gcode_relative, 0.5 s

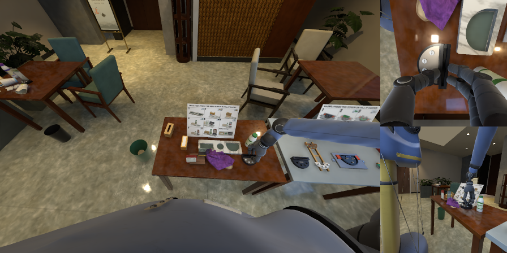R 555 -431 851, 4 0 -100, 100 2 4, 15, tips 0 -19 176, 15 18 177, -15 18 177. Base. Camera 128 -4 1742, 60 5 -80, 8 -100 -1

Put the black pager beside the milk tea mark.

G91 G1 X-6.2 Y102.6 Z-0.7 A0.0 B-0.1 C-1.6 S0.2
